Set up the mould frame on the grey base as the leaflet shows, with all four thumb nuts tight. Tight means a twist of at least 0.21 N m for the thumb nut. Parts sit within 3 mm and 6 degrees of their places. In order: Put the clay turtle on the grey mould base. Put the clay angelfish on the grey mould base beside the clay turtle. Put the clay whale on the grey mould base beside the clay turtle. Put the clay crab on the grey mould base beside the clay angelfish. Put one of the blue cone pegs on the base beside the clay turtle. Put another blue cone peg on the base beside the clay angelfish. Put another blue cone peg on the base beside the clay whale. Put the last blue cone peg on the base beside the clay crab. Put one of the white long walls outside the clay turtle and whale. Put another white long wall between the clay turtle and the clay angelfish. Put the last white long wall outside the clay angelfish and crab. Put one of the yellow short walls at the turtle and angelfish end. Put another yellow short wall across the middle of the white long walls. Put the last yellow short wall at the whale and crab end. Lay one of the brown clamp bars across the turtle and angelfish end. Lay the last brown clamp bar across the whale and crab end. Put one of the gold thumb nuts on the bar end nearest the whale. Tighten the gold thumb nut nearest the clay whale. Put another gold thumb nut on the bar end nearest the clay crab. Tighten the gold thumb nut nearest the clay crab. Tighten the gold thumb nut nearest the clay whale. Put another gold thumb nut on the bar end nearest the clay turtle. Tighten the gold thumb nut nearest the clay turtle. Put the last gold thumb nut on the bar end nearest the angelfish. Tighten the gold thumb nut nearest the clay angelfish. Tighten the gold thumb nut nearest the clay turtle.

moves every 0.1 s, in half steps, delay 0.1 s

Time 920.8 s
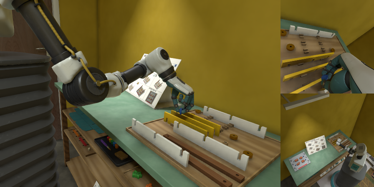C516 R540569432501600499598499481007t515534624i524557626m506555625r490543556l478541551e459538381

R430500592500488500500
R442500576500490500500
R457500558502492500500
R477502530
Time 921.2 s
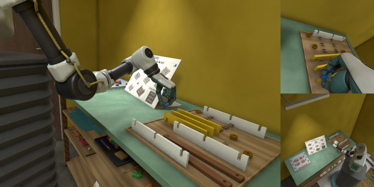C516 R528568449500600499599500488007t515534624i524557626m506555625r490543556l478541551e450539394

R489502510
hold
Rt500513496
hold
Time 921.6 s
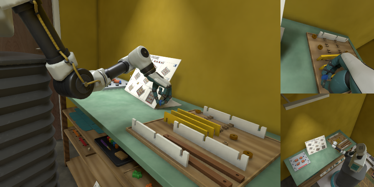C516 R526569452500600500599500489007t515534624i524557626m506555625r490543556l478541551e449539395

hold
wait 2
R498502498
hold
hold
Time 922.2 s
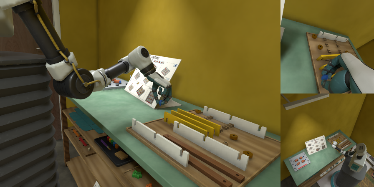C516 R526569451500600500599500489006t514534624i524557626m506555625r490543556l478541551e449539395

R498500500
hold
B501501501
Ri498491496 B505505505
B512512510
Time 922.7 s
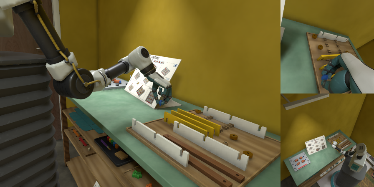C516 R526569453500600501599500489006t514534624i524557626m506555625r490543556l478541551e448539396

B519519515
B525525520
B530530525
B535535530
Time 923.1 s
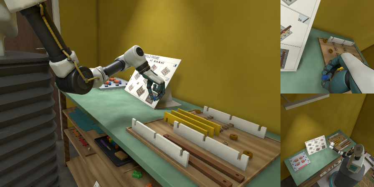C516 R517569477500600501600500496006t514534624i524557625m506555625r490543556l478541551e444539413

B539540534
B543544537
B546548539
B548551541
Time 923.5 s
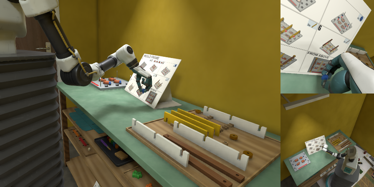C516 R500569516500600500600500507006t514534624i524557625m506555625r490543556l478541551e435539443

B549553543
B550553544
B550553544
B549553543
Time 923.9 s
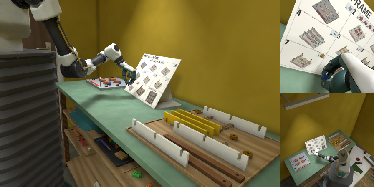C516 R478569554500600500598500518006t514534624i524557625m506555625r490543556l478541551e419539478

B547551542
B546549540
B543545537
B539540533
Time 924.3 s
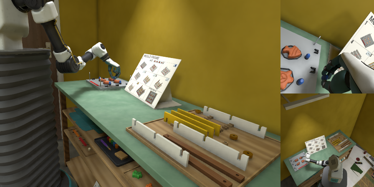C516 R446569594500600500595500530006t514534624i524557625m506555625r490543556l478541551e402539507

B534535530
B529530526
B524525521
B519519515
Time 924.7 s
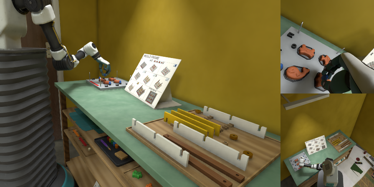C516 R429569612500600500593500536006t514534624i524557625m506555625r490543556l478541551e388539525

B512512510
B506506505
hold
hold
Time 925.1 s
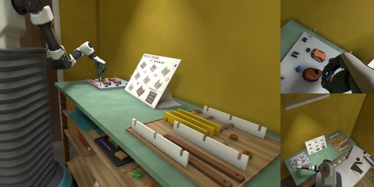C516 R424569617500600500593500538006t514534624i524557625m506555625r490543556l478541551e385539530

hold
hold
R508502525500490500500
R521502553500480500500
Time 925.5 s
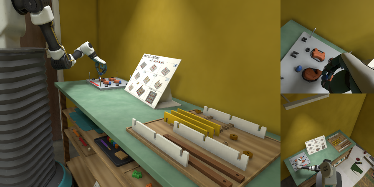C516 R424569619500600500592500540006t514534624i524557625m506555625r490543556l478541551e385539531

R535500579500472500500
R538504595500466500500
R539508601500464500500
R536516595502466500500
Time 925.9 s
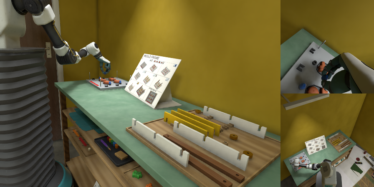C516 R431570637500600499581500559006t514534624i524557625m506555625r490543556l478541551e390530545

R528524572502474500500
R520532547502482500500
R509526521502490500500
hold
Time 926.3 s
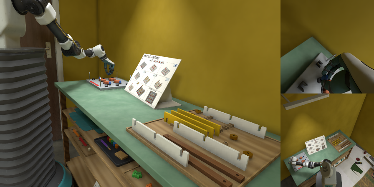C516 R435575648500600499572500569006t514534624i524557625m506555625r490543556l478541551e392520555

hold
R501502496
hold
R503506493
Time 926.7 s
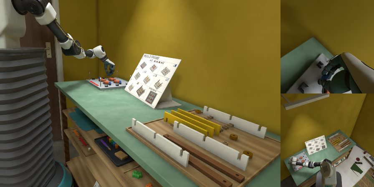C516 R435575648501600500572500569006t514534624i524557625m506555625r490543556l478541551e392520555

R508516489
R510524486
R506524489
R503520493
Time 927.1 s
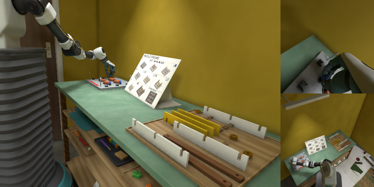C516 R436578647501600500572500569006t514534624i524557625m506555625r490543556l478541551e392521554

R501518496
R500514498
Rt502513496i498490496m500496498
hold
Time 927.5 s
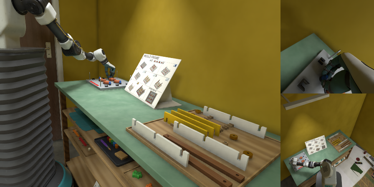C516 R436581647501600500572499569006t514534624i524556625m506555625r490543556l478541551e392520554

R501504496500500502500
hold
hold
Rt502510497i498492497m500498499
Rt501504499i499497499m500499500
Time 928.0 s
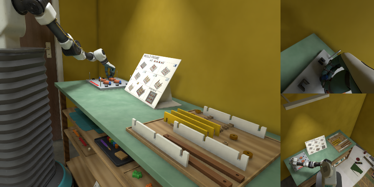C516 R436581647500600500572500569006t514534624i524556625m506555624r490543556l478541551e392520554

Rt500499500i500501500m500501500
Rt500497500i500503500m500503500
Rt500496500i500505500m500506500
Rt500493500i500509500m500512501r500499502l500499503
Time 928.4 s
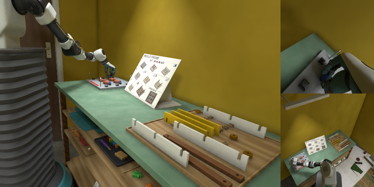C516 R436581647500600500572500569012t514531624i524560625m506557624r490543556l478541551e392520554

Rt500496500i500508500m500512502r500498506
R502500498i500505500m500506501r500499504l501497504
R502498498i500501500r500497504l501499504
R502480498r500498504l501499504
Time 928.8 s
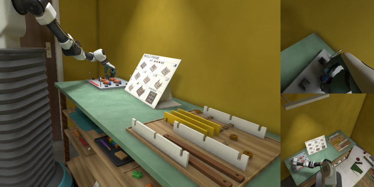C516 R436581647500600500572500569025t514527624i524567625m506567625r490541561l479539555e392520554

R501460496
R489448482l500500502
R471450460r500501501
R454466443m501500500r500501501l500500501
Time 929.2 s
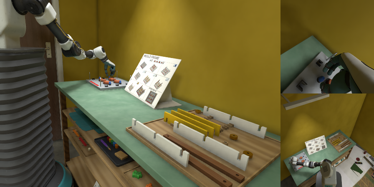C516 R435573645500600500572500569025t514527624i524567625m506567625r490539564l479539559e392526549

R447482436r500501501
R452496443r500500501
R467500457
R482502475
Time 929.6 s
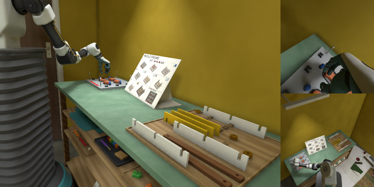C516 R425569634500600501572499569025t514527624i524567625m507567625r490540566l479539559e388535538

hold
hold
R502502498
hold
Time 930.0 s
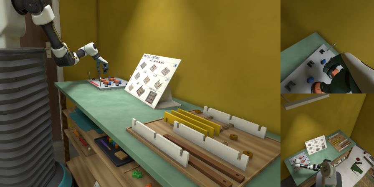C516 R423570632500600500572500569025t514527624i524567625m507567625r490540566l479539559e387535537

hold
hold
R504502497
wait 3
B499500498
B497498491
R504500497 B493495481
B488493470
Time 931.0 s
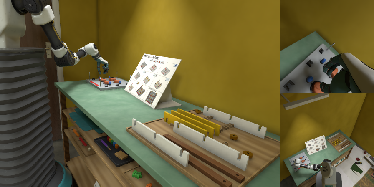C516 R426570630500600500573500568025t514527624i524567625m507567625r490540566l479539559e389535534

B484491459
B480489449
B476487440
B473485432
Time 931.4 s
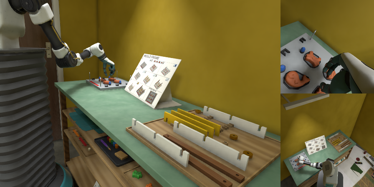C516 R449570605500600500582500557025t514527624i524567625m507567625r490540566l479539559e398535517

B472484426
B469484421
B468484419
B467483416
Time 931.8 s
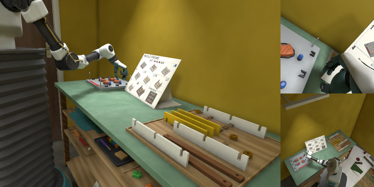C516 R473570569500600500592500540025t514527624i524567625m507567625r490540566l479539559e407535488

B467482415
B468483418
B469484421
B471485426
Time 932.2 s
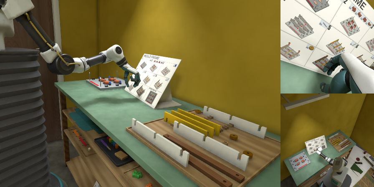C516 R494570512500600500599500514025t514527624i524567625m507567625r490540566l479539559e409535456

B473485432
B477487439
B480489447
B483491457
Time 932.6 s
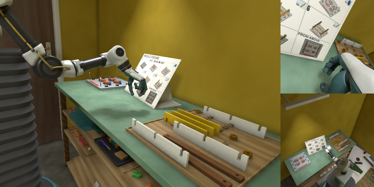C516 R499569472500600500600500496025t514527624i524567625m507567625r490540566l479539559e406535432

B487492467
B492494478
B496496489
hold
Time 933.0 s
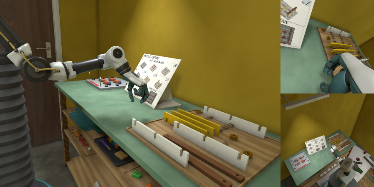C516 R499570455500600501599500489025t514527624i524567625m507567625r490540566l479539559e403535423

hold
hold
hold
hold
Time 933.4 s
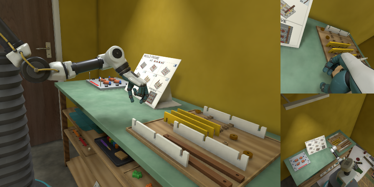C516 R499570456500600500599500489025t514527624i524567625m507567625r490540566l479539559e403535424

R507500470500492500500t501502500
R517500441500482500500t501506499i499498500m499497500r500500499l500500499
R526500411500474500500t500503500i500496500m500496500r500500501l501500500
R530502396500468500500t500504499i500498499m500498499r500501500
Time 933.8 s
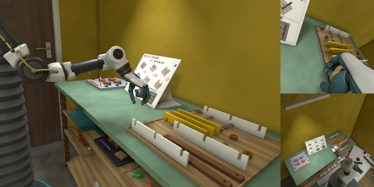C516 R503570444500600500600500502018t515531624i524564625m506564625r490540566l479539559e405536414

R530500388500466500500t500500501i500498500m500499500r500500501l500500501
R532500385502464500500t500503499m500498500r500500499l500501500
R532500385502464500500t501508498i499496500m500496499r500500497l500500498
R532500387500464500500t500499500i500500501m500500501r499500500l501500500
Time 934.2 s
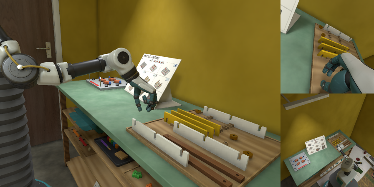C516 R509570422500600500596500527010t516536623i523562625m506561624r490540564l479539558e410530390

R532500385500466500500i500501500r500500501l500500501
R530502388502466500500l500500501
R530504388502466500500
R529506394500466500500m500500499
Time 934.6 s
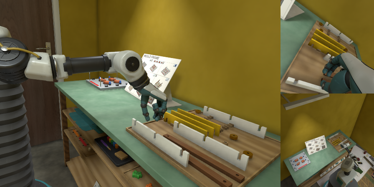C516 R515570402500600500589500546017t515531624i523563625m506563626r490540566l479539560e416519374

R524512413500474500500
R517518441500480500500
R507514468
hold
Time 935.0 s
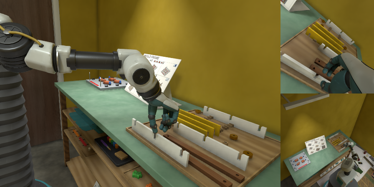C516 R519572389500600500581500558017t515531624i523563625m506563625r490540566l479539560e422512374

hold
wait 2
R498502500
hold
R496502503
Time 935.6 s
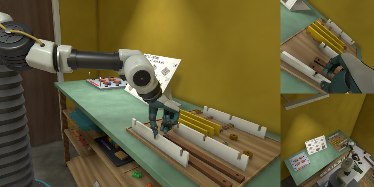C516 R519573389500600500581500558017t515531624i523563625m506563625r490540566l479539560e422512374

hold
hold
hold
R501514504
R501528508502498498500
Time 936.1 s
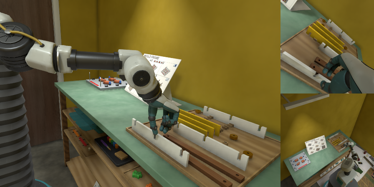C516 R519573389500600500581500558017t515531624i523563625m506563625r490540566l479539560e422513374

R501534508
R500526500
R498514500
R498506498
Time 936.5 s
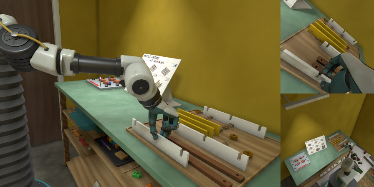C516 R519578390500600501581499559017t515531624i523563625m506563625r490540566l479539560e423514378

hold
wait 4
R500500498
hold
hold
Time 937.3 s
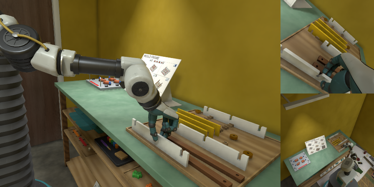C516 R520579390501600500581499559017t515531624i523563625m506563625r490540566l479539560e423513378

hold
Rt500505500i500496500m500496500
hold
Ri500496500m500496500
Rt500504500i500496500m500496500
